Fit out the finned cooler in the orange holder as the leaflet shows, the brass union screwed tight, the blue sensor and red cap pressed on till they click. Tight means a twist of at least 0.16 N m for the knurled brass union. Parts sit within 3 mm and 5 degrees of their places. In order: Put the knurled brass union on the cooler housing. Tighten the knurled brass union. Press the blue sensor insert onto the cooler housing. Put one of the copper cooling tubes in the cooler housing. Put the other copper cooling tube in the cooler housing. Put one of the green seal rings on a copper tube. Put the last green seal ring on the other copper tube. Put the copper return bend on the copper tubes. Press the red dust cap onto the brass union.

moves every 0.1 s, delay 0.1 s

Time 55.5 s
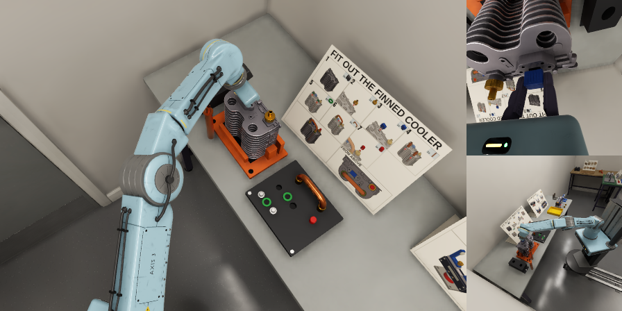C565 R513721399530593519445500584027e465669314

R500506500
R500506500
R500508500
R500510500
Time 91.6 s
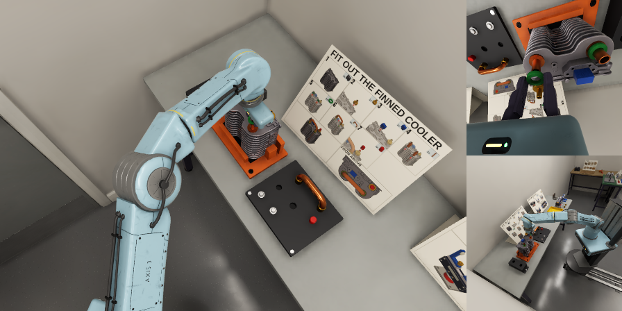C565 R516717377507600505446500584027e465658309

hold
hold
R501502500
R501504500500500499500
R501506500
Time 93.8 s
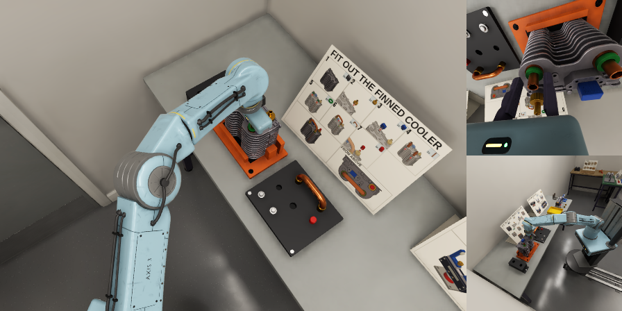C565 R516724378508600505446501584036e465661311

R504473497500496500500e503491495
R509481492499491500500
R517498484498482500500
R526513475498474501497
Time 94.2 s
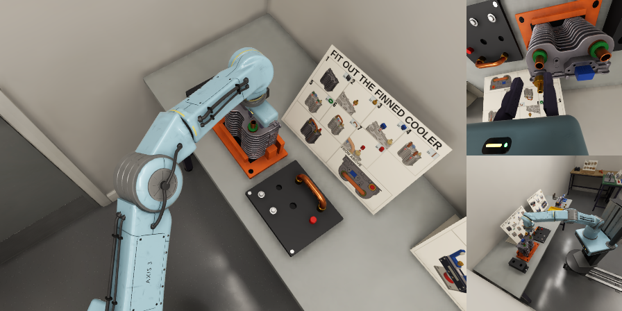C565 R520715374508600504434502575036e467655307

R530521471497470501500
R530522471497469500500
R529522472497468500500
R530521472498468501500
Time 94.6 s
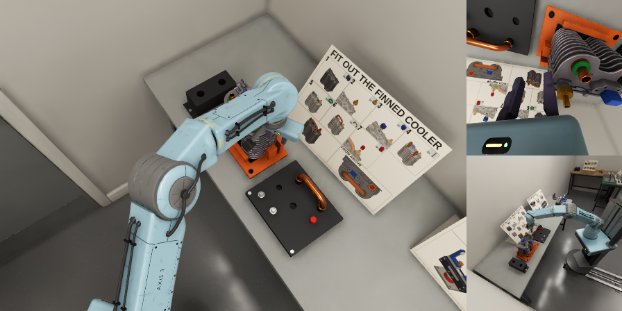C565 R531723363505600503409503542033e475652304

R530521471498469501500
R530521471498469500500e526499491
R530521472498469501500
R530522472498469501500
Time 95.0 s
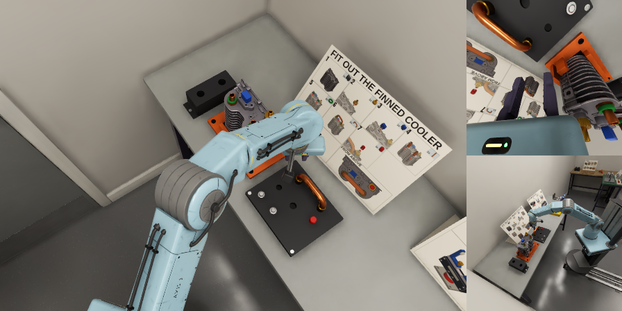C565 R544733351503600502400503496033e487650300

R531522471499468501500
R528521472499470501500
R521521479499478501500
R513520488500487501500
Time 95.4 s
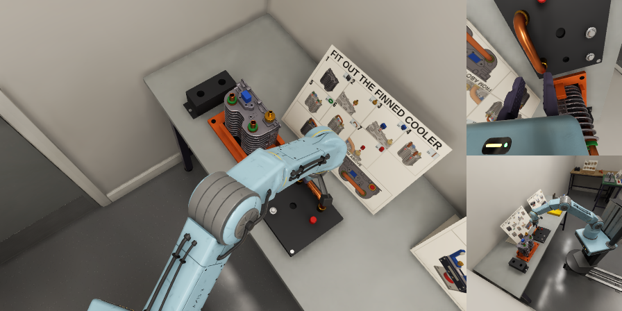C565 R558743338500600500413500450033e503652294

R505515495500494500500
R502509498
hold
hold
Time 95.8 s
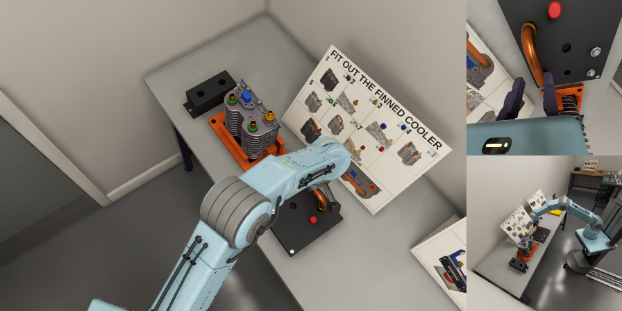C565 R559748337500600500416500446033e505654293

R500500500
hold
R500501500
R500504500
R500508500
R501513500500499500500
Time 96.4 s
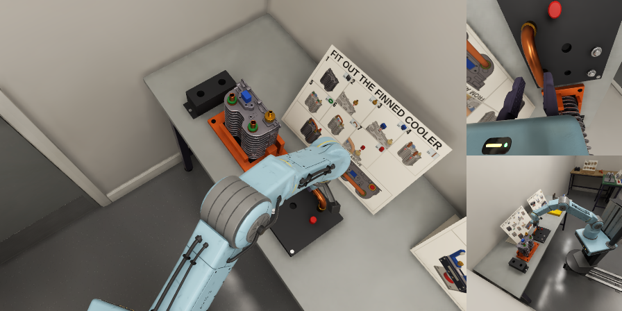C565 R559748337500600500416500446033e505655294

R501516501
R501514501
R501509501500500500492
R501504500
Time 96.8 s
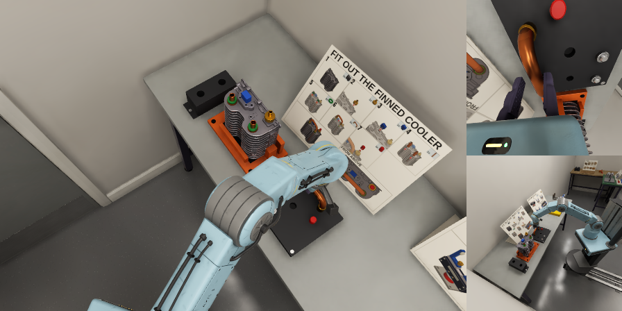C565 R560754337500600500416500445033e507658295

R501502500
hold
R500500500500500500475
hold
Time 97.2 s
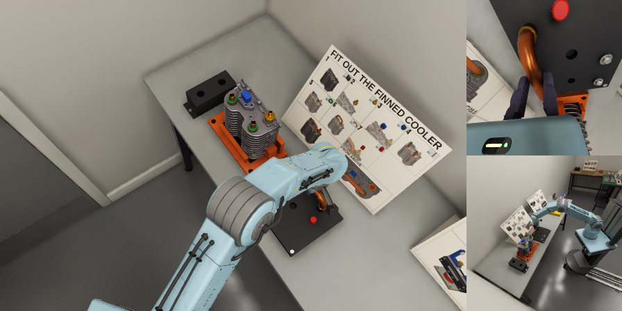C565 R560756337500600500416500445025e507659295

hold
hold
hold
hold
R500495500
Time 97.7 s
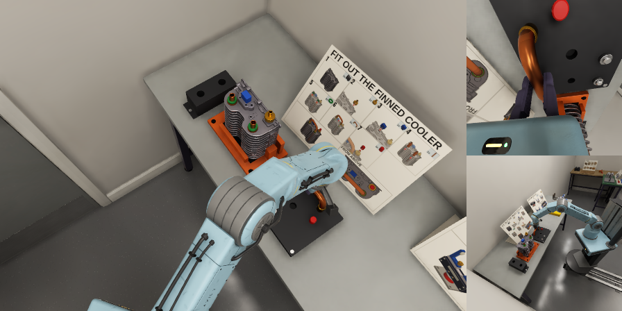C565 R560756337500600500416500445018e507659295

R500489500
R500479500e493489498
R498470502
R488463508501500500500
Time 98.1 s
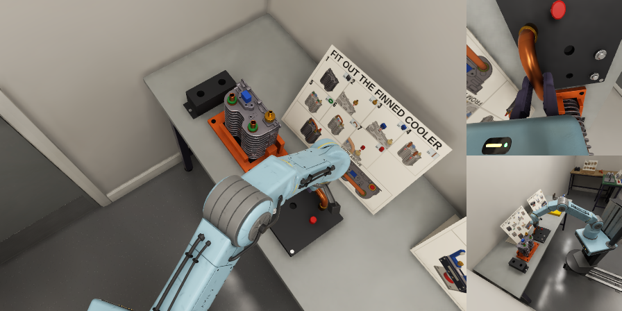C565 R560749337500600500416500445018e506657295

R479460513
R473460517502500501500
R472460519502500501500
R471460519502501501500
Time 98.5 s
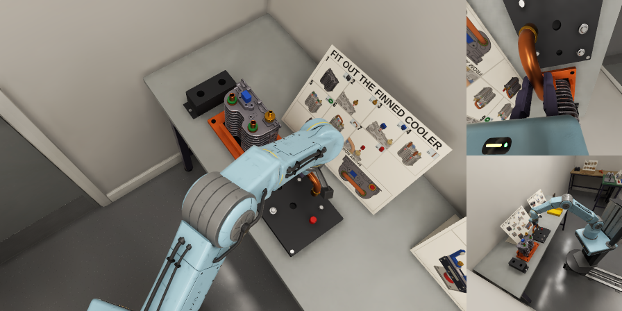C565 R549730344499600503416501445018e496645292

R470459519
R472460519501500501500
R472462520502500501500
R471467522e480494502
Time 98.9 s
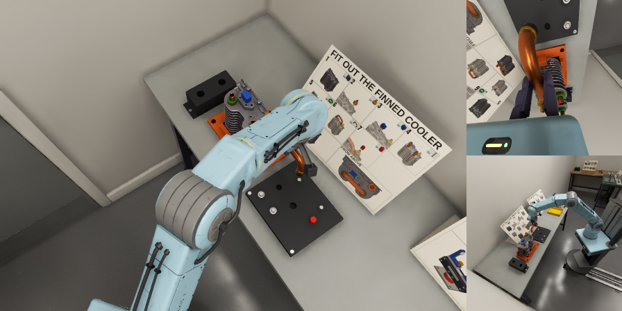C565 R537713353498600505416501446018e488638290

R471472524
R472478527
R472484530499500500500
R471491534
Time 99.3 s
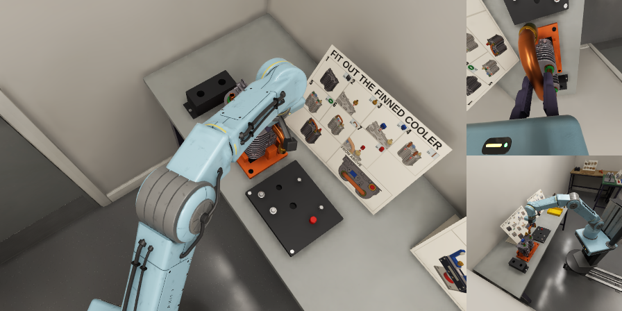C565 R526703362498600505416501446018e482639292

R471497536498499499500
R474502534497499499500
R478505533
R482507527498500500500
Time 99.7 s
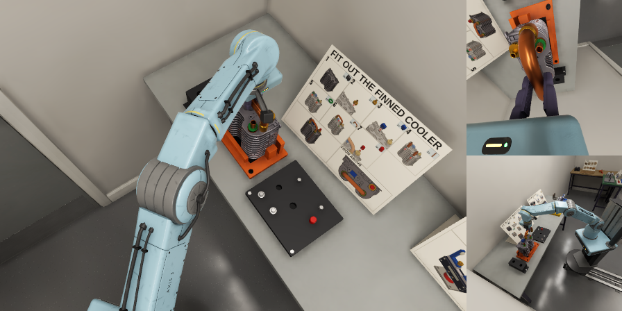C565 R514702378500600502416501445018e479649302

R488509517
R494509508
R499504502500500500500
hold
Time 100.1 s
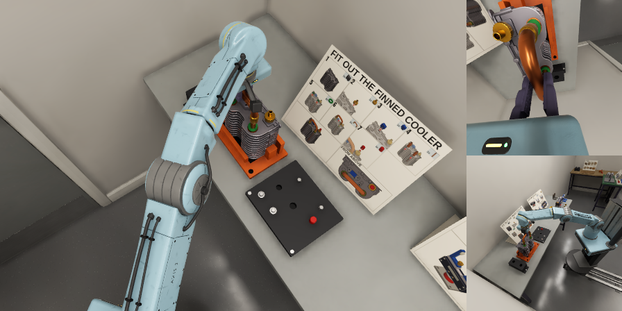C565 R509706384500600500416500445018e479661309

hold
R500501500
R500503501500501500500
R499505501
R500506500500501500500
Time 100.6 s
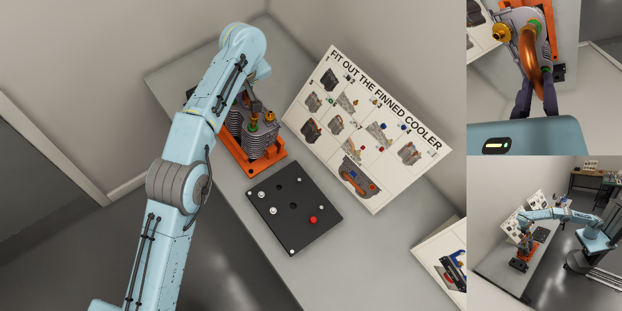C565 R509707384500600500416500446018e479662309

R500507500
R500508500
R500511500
R500511500
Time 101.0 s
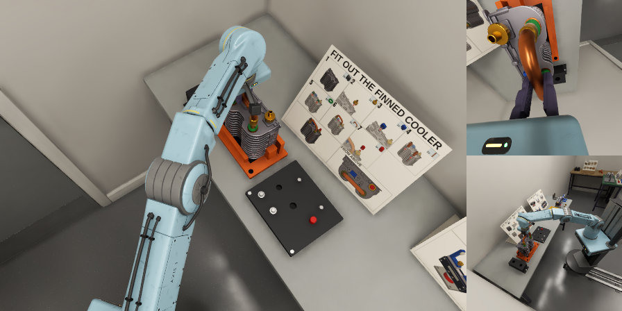C565 R509710384500600500416500446018e479662309

R500508500
R500504500
R500502500
R500501500
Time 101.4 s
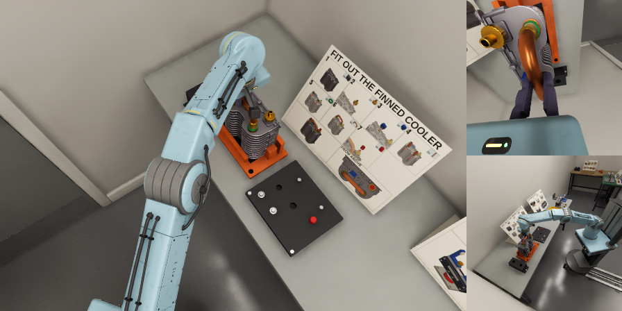C565 R509714384500600500416500446018e478662309

hold
hold
R500500499500500500510
R499500499500500500509
